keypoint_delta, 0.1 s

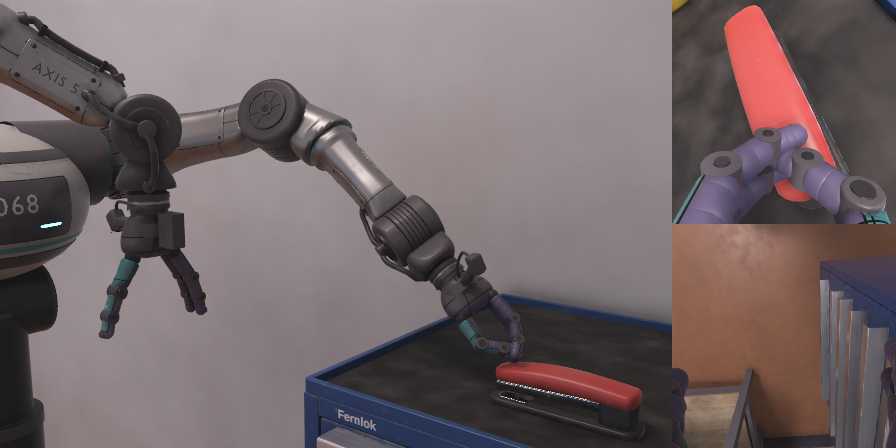R -169 195 652, 0 100 0, 64 0 77, 83, tips 0 -50 96, 8 49 97, -8 49 97. L 181 251 710, 59 64 -49, -81 45 -38, 0, tips 0 -3 91, 8 4 95, -8 3 95. Camera 307, 0 17 99, 100 0 0

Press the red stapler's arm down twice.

R501500500 L500510500500500500500501500t500506503i500492504m500493504
